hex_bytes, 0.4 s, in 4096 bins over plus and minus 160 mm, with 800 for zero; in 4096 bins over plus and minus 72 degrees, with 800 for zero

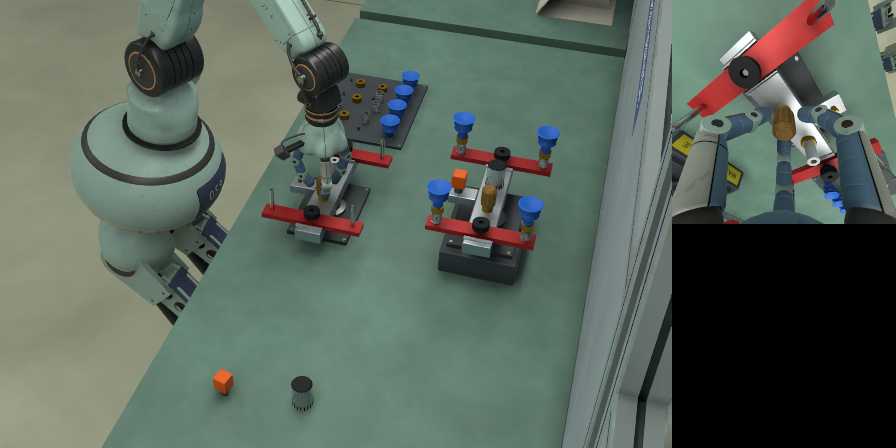R -33 1127 1383, 0 100 0, -14 0 99, 36, tips 0 -26 146, 23 13 147, -22 13 146. Base. Camera 1230, -1 66 75, 100 1 0

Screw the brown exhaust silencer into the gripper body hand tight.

800800800800800800D148008377FF7C97DF7FE8347E5801800800800
